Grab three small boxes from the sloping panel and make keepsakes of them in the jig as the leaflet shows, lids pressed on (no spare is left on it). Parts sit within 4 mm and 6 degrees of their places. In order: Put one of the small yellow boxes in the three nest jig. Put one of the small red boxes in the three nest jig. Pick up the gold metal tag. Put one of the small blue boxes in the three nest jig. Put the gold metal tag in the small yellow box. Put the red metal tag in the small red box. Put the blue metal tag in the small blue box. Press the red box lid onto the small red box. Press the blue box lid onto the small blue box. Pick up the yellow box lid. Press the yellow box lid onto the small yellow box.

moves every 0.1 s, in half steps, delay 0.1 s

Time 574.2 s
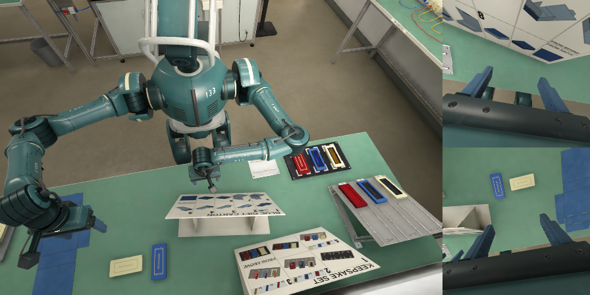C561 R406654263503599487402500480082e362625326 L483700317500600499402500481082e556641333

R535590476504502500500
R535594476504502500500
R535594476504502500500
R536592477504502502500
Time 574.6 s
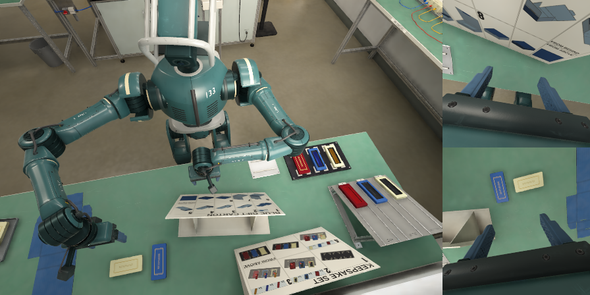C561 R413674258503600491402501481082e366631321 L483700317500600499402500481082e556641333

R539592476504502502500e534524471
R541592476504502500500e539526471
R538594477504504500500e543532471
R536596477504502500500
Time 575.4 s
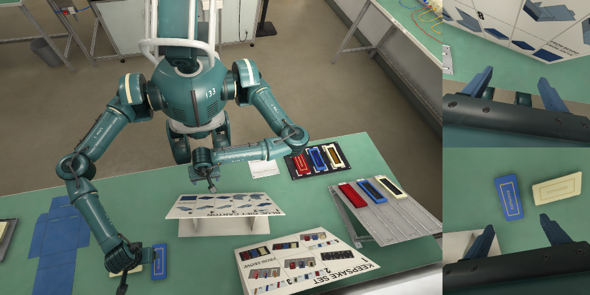C561 R430716247501600499401501485082e386647308 L483700317500600499402500481082e556641333

R521592487500502500500
R512580492
R506562496500500500500
R503534499
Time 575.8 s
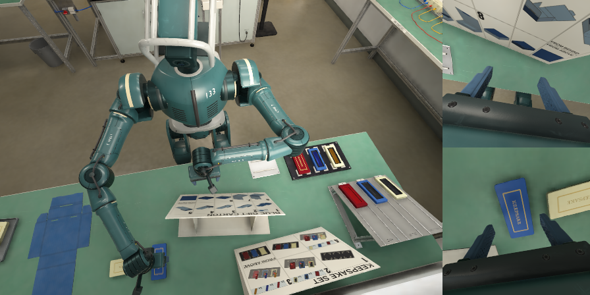C561 R434736244501600500401501486082e396658305 L483700317500600499402500481082e556641333

hold
hold
hold
R495520498
R492540494
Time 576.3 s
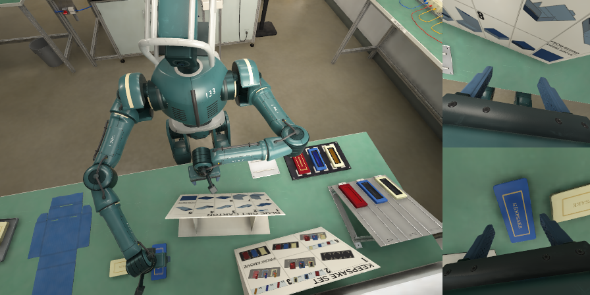C561 R434738244501600500401501486082e398660305 L483700317500600499402500481082e556641333

R493544497
R499532497
R498518499
hold
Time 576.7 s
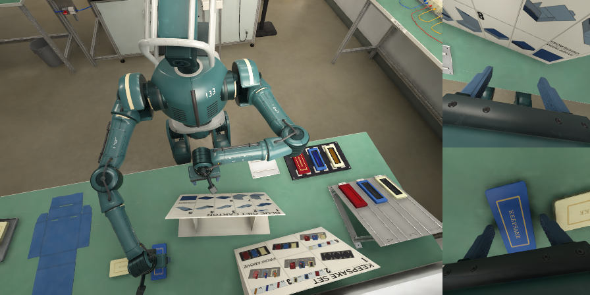C561 R432746243501600500401501486082e401665306 L483700317500600499402500481082e556641333

R500500500
R500500500500500500467
hold
hold
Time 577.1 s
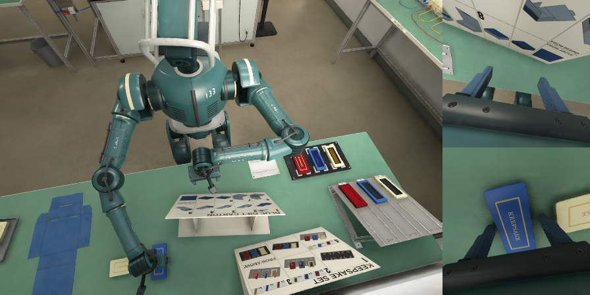C561 R432747243501600500401501486076e402666306 L483700317500600499402500481082e556641333

hold
hold
hold
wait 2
R499466502 L524510515500510500500
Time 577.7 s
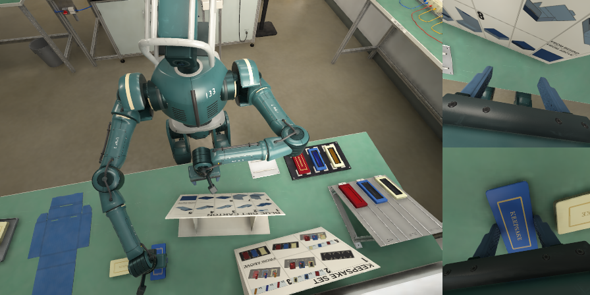C561 R432747243501600500401501486060e402666306 L483700317500600499402500481082e556641333

R498434505 L549518528500520500500
R491422531 L569522537500528500500
R483432560 L578524541500532500500
R473458582 L579526539500532500500e575508554
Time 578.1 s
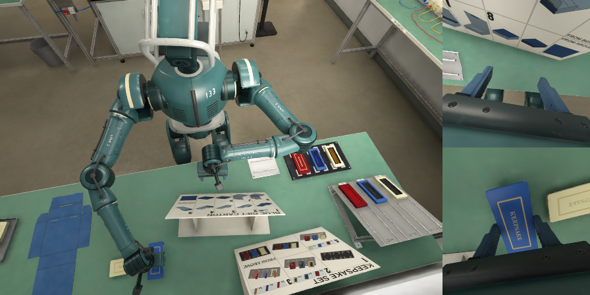C561 R432736246501600500401500486060e393658306 L493703322500600499400500494082e566643338

R471484596 L575526537501532498500e567506556
R470496603501502498500 L564522532501528498500e556508553
R471498601 L548516525501520498500e539506541
R474498585503500499500 L524508515501510498500
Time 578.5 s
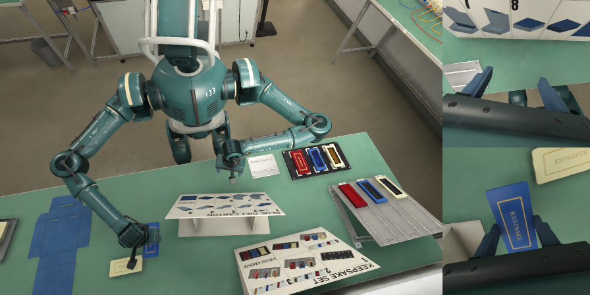C561 R426730266501600499401501487060e373652314 L509709330500600499402500518082e581645350

R478500565 L507502503
R487502536
hold
hold
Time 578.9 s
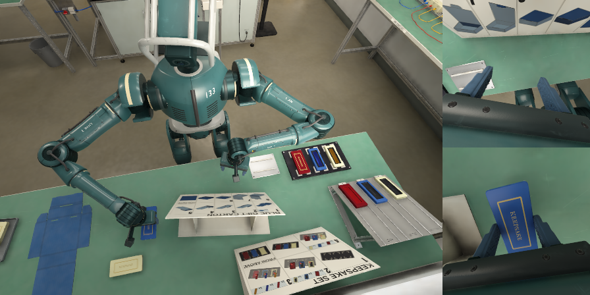C561 R421729280502600500401502487060e363651321 L512710332500600499403501522082e584646353

hold
B496500500
B487500500
B478500500
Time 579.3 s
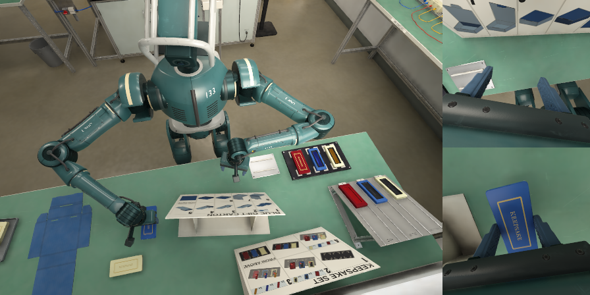C561 R421730281502600500401502487060e363651322 L512710332501600500402501522082e584646353

B480500500
B490500499
B499498494
B503495486
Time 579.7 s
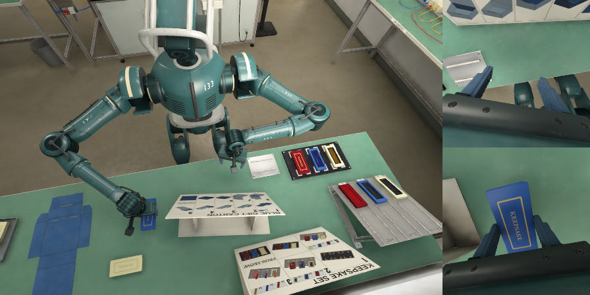C561 R419729289502600499401502487060e361651329 L510709341501600499402501522082e582646360

B503491478
B502488469
B501485461
B502482454
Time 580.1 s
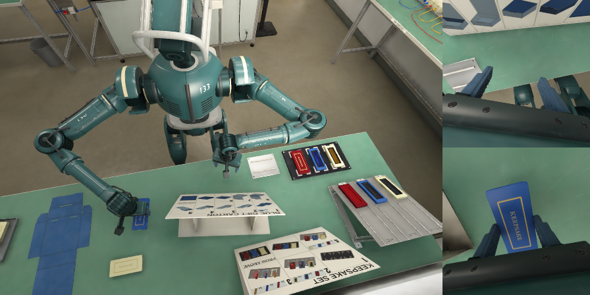C561 R408729290501600500400501493060e353651334 L503710335500600499404501528082e575646351

B502479447
B502477441
B502475436
B503473431
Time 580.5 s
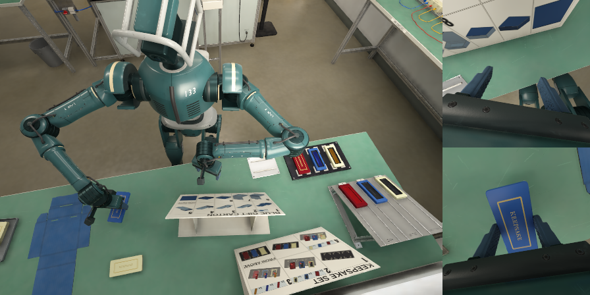C561 R381729298502600500400502509060e333651351 L481710328500600499410501543082e555646332

B503472426
B502471423
B502470421
B502469420
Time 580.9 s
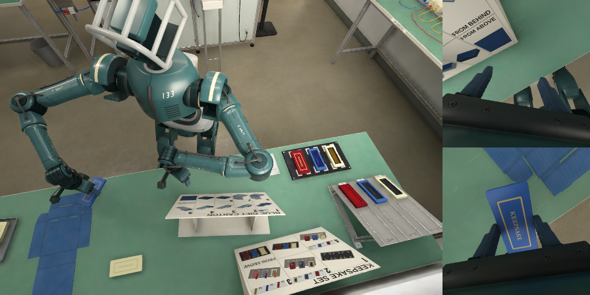C561 R345729316501600499405502531060e311651379 L450710323500600499422501563082e523646310

B503468420
B503469421
B503470421
B502471423
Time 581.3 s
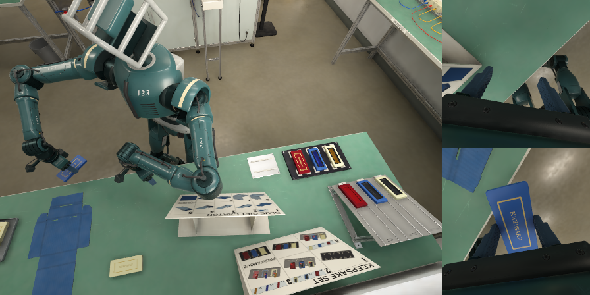C561 R312729346501600499416502554060e294651415 L415710327500600499440501580082e483646296

B502472427
B502473432
B503475436
B503478442
